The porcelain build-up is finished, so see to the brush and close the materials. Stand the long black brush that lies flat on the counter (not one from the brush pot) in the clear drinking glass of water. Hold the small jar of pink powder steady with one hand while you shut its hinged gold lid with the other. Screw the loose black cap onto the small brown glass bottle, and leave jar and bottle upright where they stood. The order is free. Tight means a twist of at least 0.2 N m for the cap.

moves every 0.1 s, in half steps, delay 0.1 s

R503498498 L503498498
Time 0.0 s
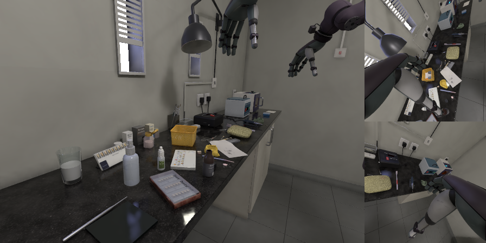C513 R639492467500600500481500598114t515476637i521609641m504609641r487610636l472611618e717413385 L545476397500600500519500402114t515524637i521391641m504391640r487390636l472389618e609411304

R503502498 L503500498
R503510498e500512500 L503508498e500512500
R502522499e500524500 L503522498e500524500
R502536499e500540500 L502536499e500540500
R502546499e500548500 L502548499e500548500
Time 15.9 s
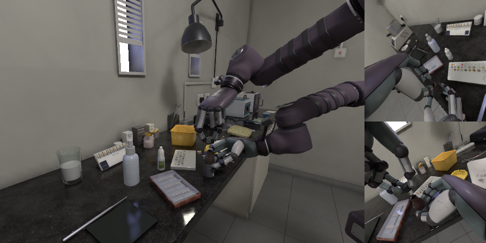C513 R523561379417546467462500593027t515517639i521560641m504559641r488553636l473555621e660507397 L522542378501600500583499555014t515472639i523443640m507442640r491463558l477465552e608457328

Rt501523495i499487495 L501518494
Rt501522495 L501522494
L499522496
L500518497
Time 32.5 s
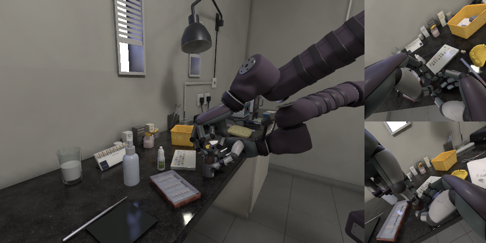C513 R523562379417546467462500593025t516517640i522558641m504557641r488549635l473552621e660507397 L521551377501600500592499461013t516472639i524443640m505445639r491464557l477465552e613458313

L499498498501576502500
L500498500501572502500
L503498500500566500500e447532456
L503498500500556500500
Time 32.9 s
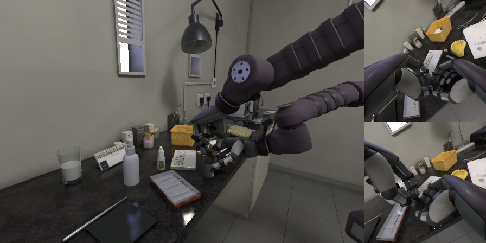C513 R522561379417546467462500593025t516517640i522558641m504557641r488549635l473552621e660507397 L521552377500600500567500426013t516472639i524443640m505445640r491463557l477465552e606462304

L503498500500536500500
Lt501470489i496517493m501512494
L503498500500506500500
hold
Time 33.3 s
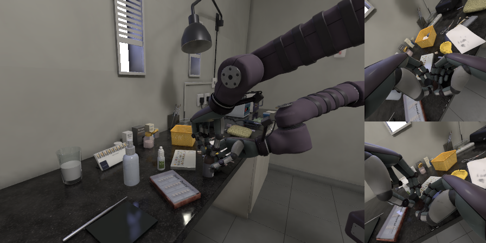C513 R522561379417546467463500593025t516517640i522558641m504557641r488549635l473552621e660507397 L521552377500600500547500412013t516472639i524443640m505445640r491463557l477465552e600466300

hold
Rt500532492r500499500 L502498499500502500500
L503498498501514502500
L503498498501526502500
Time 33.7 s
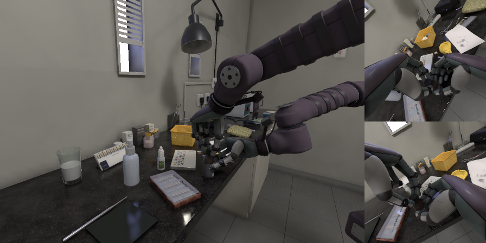C513 R522561379417546467462500593025t516517640i522558641m504557641r488549635l473552621e660507397 L521552377500600500546500411013t516472639i524443640m506445640r491463557l477465552e599466300

L502498499501536502500
L502498499500538500500
L500498500502540499500
L503498500502538499500
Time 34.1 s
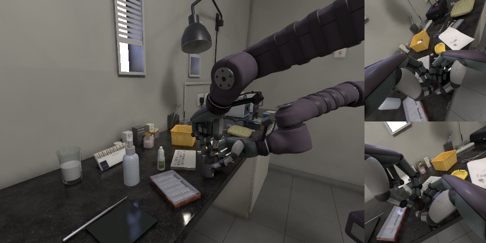C513 R522561379417546467462500593026t516517640i522558641m504557641r487549636l473552621e660507397 L521552377500600500530500405013t516472639i524443640m507445640r491463557l477465552e595469296

L502498499502528499500
Rt500531492
Lt499470488
hold
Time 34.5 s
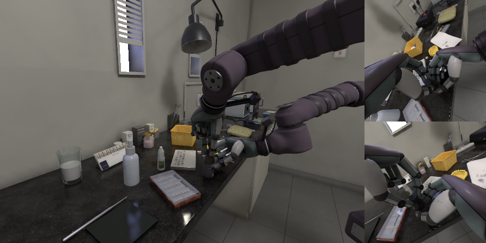C513 R523561379417546467463500593026t515516640i522558641m504557641r487549636l473552621e660507397 L521552377500600500514500401013t517472639i524442641m506445640r491463557l477465552e590474293

L503498500
Rt501532491
hold
L503498500501502502500t498470489i497518492
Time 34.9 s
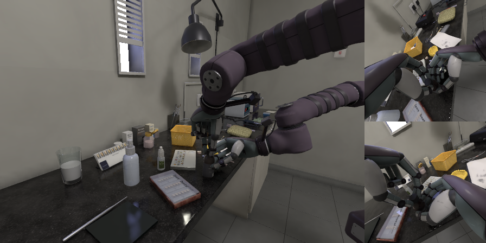C513 R523561379417546467463500593026t516516640i522558641m504557641r487549636l473552621e660507397 L521552377501600500513500401013t517472639i524442641m506445640r491463557l477465552e589474293

L503498500500512503500
L503498500500524503500
L503498500498532501500
L503498500500536500500
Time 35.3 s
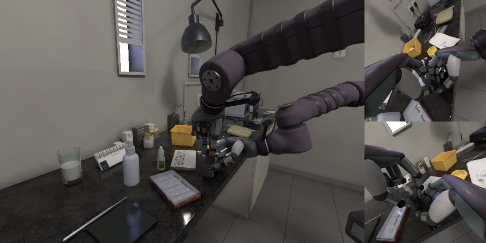C513 R523561379417546467463500593026t516517640i522558641m504557641r487549636l473552621e660507397 L521552377500600500510500401013t517472639i524443641m506445640r491463557l477465552e588475293

L503498500500536500500
L503498500500536500500t497471489
L502498499500526500500
hold
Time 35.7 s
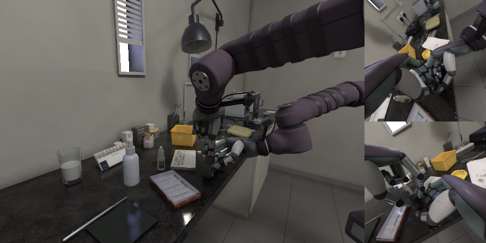C513 R523561379417546467463500593026t516516640i522558641m504557641r488549636l473552621e660507397 L521552377499600500488500401013t518472639i524442641m506446640r491463557l477465552e582480292

Ri498479491m501490496 Lt495470489
hold
hold
L503498498502512499500
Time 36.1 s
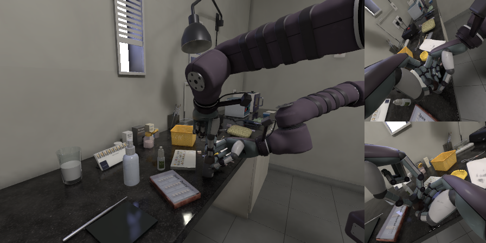C513 R523561379417546467463500593026t516516640i523557641m504557641r488549636l473552621e660507397 L521552377499600500482500402013t518472639i524442641m506446640r491463557l477465552e580481291

L504498499502520499500
Rr500497499 L503498498502528499500t494470489m499511494
L503498500500532500500
L503498500500532500500
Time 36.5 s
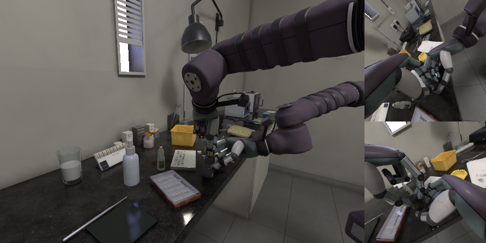C513 R523561379417546467463500593026t516516640i523557641m504557641r488548635l473552621e660507397 L521552377500600500474500403013t519472639i524442641m506446640r491463557l477465552e578483291

Rt500531492m500491496r500501500 L503498500500530500500t493471489
L503498500500522500500
hold
Rt499531492i496480491r501499500
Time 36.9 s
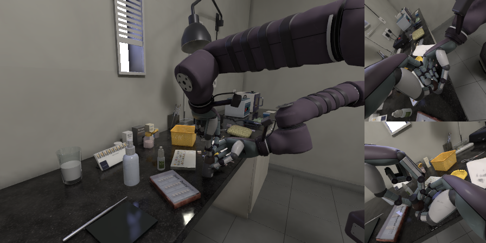C513 R522561379417546467463500593026t516516640i523557641m504556641r487548635l473552621e660507396 L521552377500600500459500409013t519472639i524442641m505446639r491463557l477465552e573487292

Lt491471489i496519491
hold
Rt499532491r500498499
Rt499534490 Lt495485495i499510496m501505497
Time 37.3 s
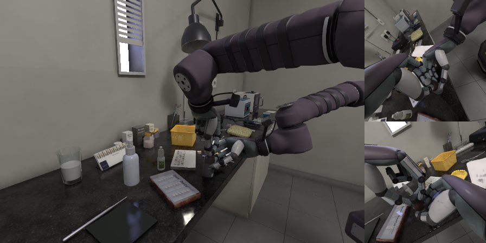C513 R522561379417546467463499593026t516516640i520557640m504556640r488548635l473552621e660507396 L521552377500600500458500409013t518472639i523442641m505446640r491463557l477465552e573488292

Lt501500500i501500500m500501500
Lt500502500i501498500m500498500
Lt499504500i500496500m499496500
Lt497510500i500490500m500488500r500502503l500501502
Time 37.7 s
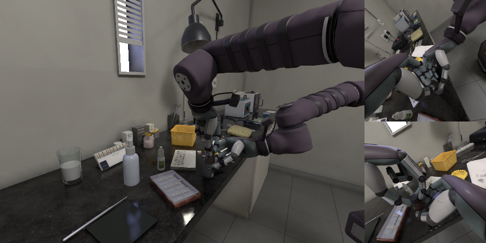C513 R522561379417546467463499593026t515516640i519557640m504556640r488548635l473552621e660507396 L521552377500600500457500410016t521474639i524440641m505445640r491463557l477465552e573488292

Lt495511500m501486500r500502506l501503506
Rt500533491 Lt496507501i500496500m501491501r500501508l501503507
Lt498502500m501498500r500501507l501502507
Lr500502506
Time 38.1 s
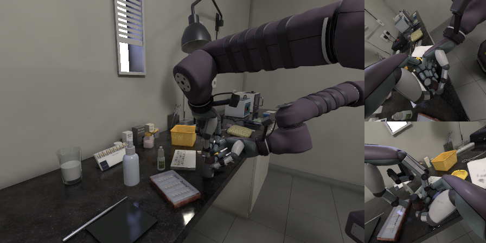C513 R522561379417546467462499593026t515516640i519557641m504556641r488548635l473552621e660507397 L521552377500600500457500410038t516484639i524431641m506431640r491465563l478467557e572488292

Lt500499500m500501500r500502504l500500503
Lr500501503
Rt499532491i500480491
hold
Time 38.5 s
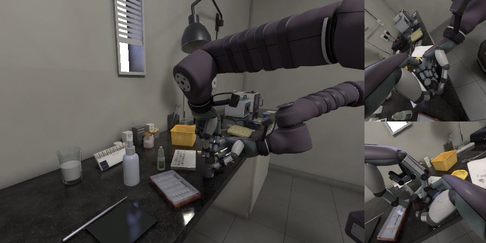C513 R522561379417546467462500593026t515516640i519557641m504556641r488548635l473552621e660507397 L521552377500600500457500410037t515484640i524432641m506432640r491468569l478468562e572488292

hold
Rt499517497i499490496m500496498r500499500 L502470499
R504498502t501500500i499500500m499500500r500499500 L500444500502494499500
R523484508t500498500i499502500m500502500r500502500l500502500 L490424510511474495500
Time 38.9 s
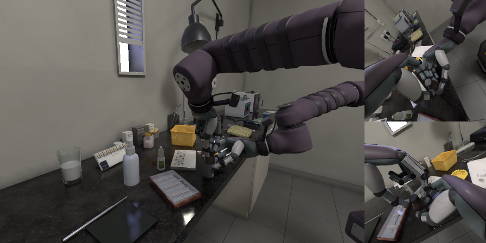C513 R523561378418546467462500593026t515516640i521557641m504556641r488548635l473552621e660507397 L521551377500600500457500410036t515483640i524432641m506432640r491467570l478468562e573488292

R544470518t500496500i499504500m500504500r500505500l500505500 L479430522520450491500
R568454531503500500500t500493499i499511499m501513499r500513500l500511500 L465454534530426487500
R581450543504498499500t500488499i500518499m500515500r500526501l500525500 L459482543536410485500
R591460563510494498500t500494500i501514500m500515500l500521500 L456504545539400485500
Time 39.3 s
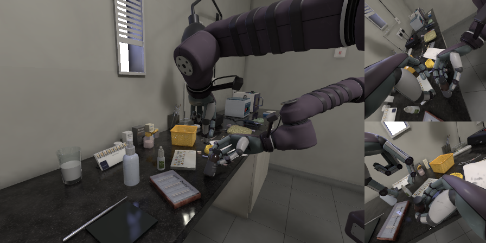C513 R528558381417546467462499593036t515511640i520563641m504562640r487554635l473557621e665503400 L518540381503599510479510403036t515483640i524432641m506432640r491467570l478468562e577484291

R596472584517490496500t500499500r500515500 L457512547540396484500
R599486604524486496500t500503500l500505499e599462550 L457514547540396484500
R600494615528484495500 L458516549542396483500
R603494619533480491500t500501500 L457520550545398483500
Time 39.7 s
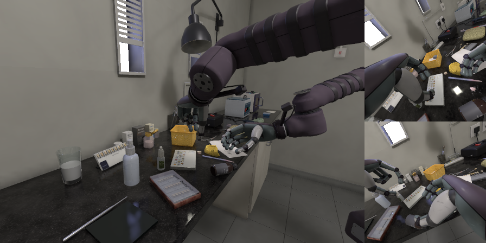C513 R543553394419549467458492591056t515506640i521577641m504577640r487577636l473578621e681494407 L511541390501595532536530412036t515483640i524432641m506432640r491467570l478468562e586477292

R600486615537476486500t500501500 L457524550545400483500
R592476599541474481500 L459524543543410485500
R580468583540472477500 L463524538539420485500
R569458571542470476500 L468522535537428486500
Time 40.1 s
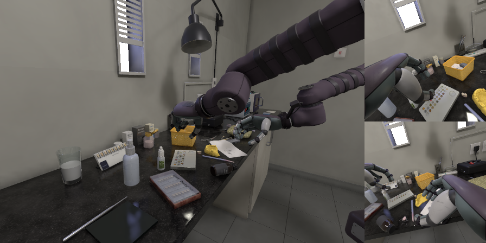C513 R560552413427561469447478581054t515507640i521577641m504577640r487577636l473580620e696486410 L502544400486585551579541454036t515483640i524432641m506432640r491467570l478468562e592467307

R563446559545468473500 L468522535535434488500
R559438554547468472500 L469520536536438489500
R558434545549466468500 L469520539539438490500e515494661
R561426545555464459500e486458407 L462522546545430488500e515512682
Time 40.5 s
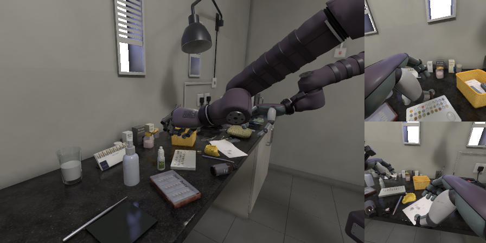C513 R570547423440576473431469566054t515508640i521577641m504577640r487577636l473580620e696472392 L496547405473576559592539492036t515483640i524432641m506432640r491467570l478468562e593463327

R563420541561460455500e491468421 L451532556556422485500e511534697
R557424536559462456500 L444542563563418485500e505558702
R546438527548468464500 L442546567567420487500
R529462517532480475500 L451542559561432489500
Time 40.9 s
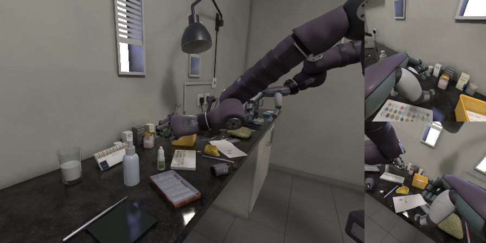C513 R582534432466594492411470535054t515508640i521577641m504577640r487577636l473580620e695465378 L486551415450559563586524545036t515483640i524432641m506432640r491467570l478468562e595466357

R515480507 L463534548549448493500
L478520528531468495500
hold
L500500503504494499500
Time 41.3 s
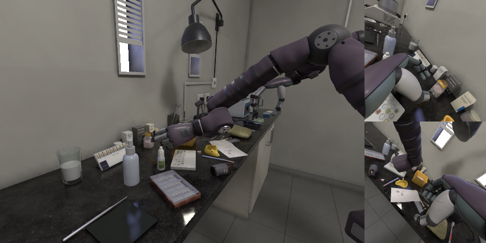C513 R586530435476597503406476523054t515508640i521577641m504577640r487577636l473580620e695464375 L478556424432543559566502575036t515483640i524432641m506433640r491467570l478468562e593477376

hold
hold
hold
hold
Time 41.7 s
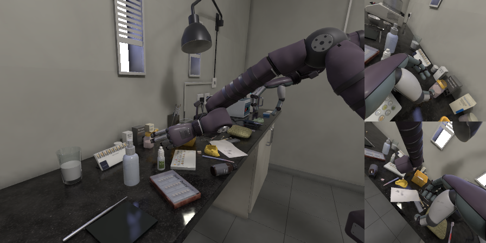C513 R586530435476597503406476524054t515508640i521577641m504577640r487577636l473580620e695464375 L478557424430542558564500577036t515483640i524432641m506433640r491467570l478468562e592478377

hold
L500496497
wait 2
L510470490t500511500i500490500m500489500
L524446478497506502500
R503498498 L549428456487522506500
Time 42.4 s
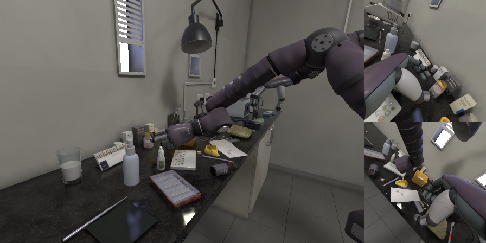C513 R586530435476597503406476524054t515508640i521577641m504577640r487577636l473580620e695464375 L478556424430542558564500577041t515486640i524430641m506430640r491467570l478468562e593477376

L567432436477542509500
L578454426469558512500i500499500
L580474427464566515500
L579492432463570516500
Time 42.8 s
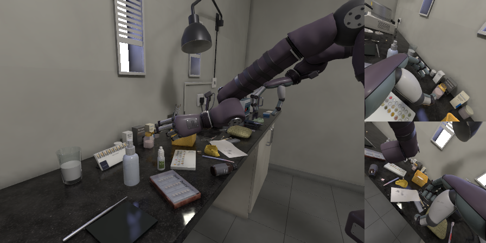C513 R586530435476597503406476524054t515508640i521577641m504577640r487577636l473580620e695464375 L487545415440546565577511563058t515494640i524422641m506422640r491467570l478468562e596466356

L582498435461570518500e481498281
L579496435457570518500e492516283
L581494434446572521500e520520308
L580490437437572525500
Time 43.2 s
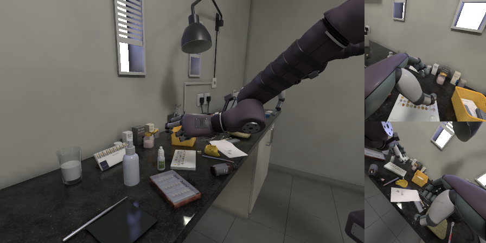C513 R586530435476597503406476524054t515508640i521577641m504577640r487577636l473580620e695465375 L501546405463558572593529524058t515494640i524422641m506422640r491467570l478468562e593463321

L576494442429568528500
L569496452427562529500
L560500460431552527500
L548502471438542524500
